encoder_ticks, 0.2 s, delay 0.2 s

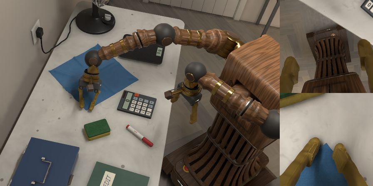R joints 114 19 -4 44 27 -57 -76, 672 -368 760, 35 34 -87, 69 -73 0, 24. L joints 120 1 86 75 119 95 -106, 425 -62 920, 0 0 -100, 0 -100 0, 100. Torso joints 166. Camera 1096 444 1965, -42 -48 -77, -82 56 10
3351,2268,1998,2553,2353,1397,1185,24,3416,2058,3029,2896,3402,3128,841,100,166

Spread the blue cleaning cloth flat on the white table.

3344,2268,2001,2550,2354,1400,1183,24,3416,2057,3029,2894,3402,3128,840,100,166
